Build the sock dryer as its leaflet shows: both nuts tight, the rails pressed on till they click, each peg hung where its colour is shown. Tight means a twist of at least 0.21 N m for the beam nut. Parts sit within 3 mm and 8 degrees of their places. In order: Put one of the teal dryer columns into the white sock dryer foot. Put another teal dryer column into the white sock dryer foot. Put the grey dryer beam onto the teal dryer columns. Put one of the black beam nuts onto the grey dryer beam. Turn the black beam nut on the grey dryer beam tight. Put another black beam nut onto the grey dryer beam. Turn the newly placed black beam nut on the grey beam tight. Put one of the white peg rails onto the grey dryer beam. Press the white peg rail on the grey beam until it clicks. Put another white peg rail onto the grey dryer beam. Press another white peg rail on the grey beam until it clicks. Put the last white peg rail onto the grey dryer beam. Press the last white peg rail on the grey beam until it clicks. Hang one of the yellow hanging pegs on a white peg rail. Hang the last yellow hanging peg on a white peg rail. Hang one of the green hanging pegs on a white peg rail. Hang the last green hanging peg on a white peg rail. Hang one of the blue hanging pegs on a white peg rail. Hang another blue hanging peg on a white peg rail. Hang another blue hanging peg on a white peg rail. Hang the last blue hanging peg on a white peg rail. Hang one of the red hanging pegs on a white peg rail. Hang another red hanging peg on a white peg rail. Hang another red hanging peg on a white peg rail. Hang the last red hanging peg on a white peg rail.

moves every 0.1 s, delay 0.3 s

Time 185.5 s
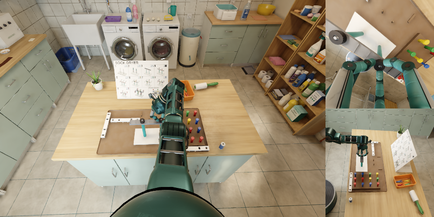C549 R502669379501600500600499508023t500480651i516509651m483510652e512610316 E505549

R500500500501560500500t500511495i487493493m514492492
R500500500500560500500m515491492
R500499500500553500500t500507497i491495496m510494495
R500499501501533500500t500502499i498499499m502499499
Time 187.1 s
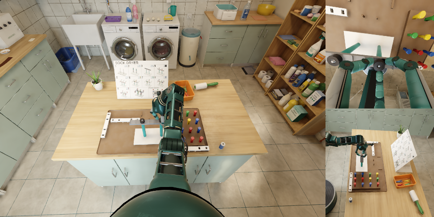C549 R502670378501600500599499483033t500475652i521512652m478512652e512618310 E505549

R501499500499484500500t500507495i489494494m512493493
R501499500500509500500t500510495i486492493m514492493
R501499500500531500500t500507497i492495496m510495495
R500499499501545500500i493496497
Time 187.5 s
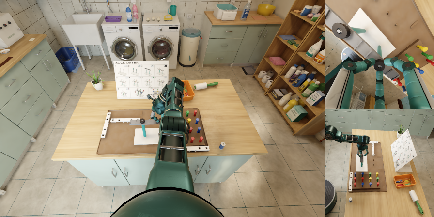C549 R502670378500600500594500533024t500479652i517510651m482510652e512605318 E505549

R500499499501554500500m510494495
R500499500500558500500t500509496i491495495m512493494
R500499500500560501500t500510495i489494494m513492493
R500499500501560500500i488493493m514492492
